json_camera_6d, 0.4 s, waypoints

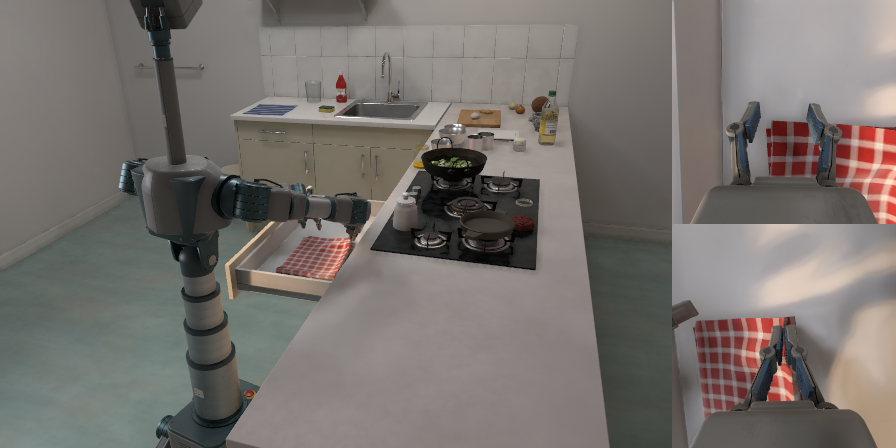R 67 50 2242, -5 51 86, 91 38 -18, 3. L -103 8 2346, 21 58 79, 94 10 -32, 60. Base. Camera 1792, -4 -91 -42
{"right": {"position": [0.067, 0.050, 2.242], "rotation": [0.419, -0.768, 0.484, 0.907, 0.381, -0.180], "gripper": 0.003}, "left": {"position": [-0.103, 0.008, 2.346], "rotation": [0.263, -0.811, 0.523, 0.943, 0.101, -0.319], "gripper": 0.060}, "base": [0.000, 0.000, 0.000]}

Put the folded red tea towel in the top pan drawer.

{"right": {"position": [0.067, 0.050, 2.242], "rotation": [0.419, -0.768, 0.484, 0.907, 0.382, -0.180], "gripper": 0.005}, "left": {"position": [-0.077, 0.041, 2.333], "rotation": [0.265, -0.809, 0.524, 0.943, 0.102, -0.317], "gripper": 0.028}, "base": [0.000, 0.000, 0.000]}
